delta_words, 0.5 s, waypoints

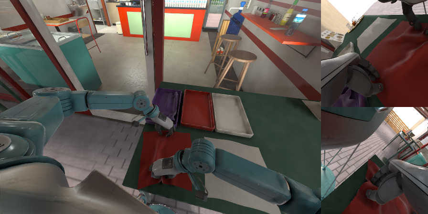R 10 522 128, 1 100 0, -99 0 12, 19, tips 16 32 123, 21 65 124, 4 68 124. L 19 521 316, 0 100 0, -98 0 21, 18, tips 15 -31 124, 21 -63 125, 4 -64 125. Base. Head 28 46. Camera 536, 0 72 69, 100 0 0

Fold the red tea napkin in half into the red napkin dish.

R right 3 open 11t499491501i501505501m500500501 L left 1 down 2 tipaway 0 open 1t500501500i500500500m499500500 B500500500
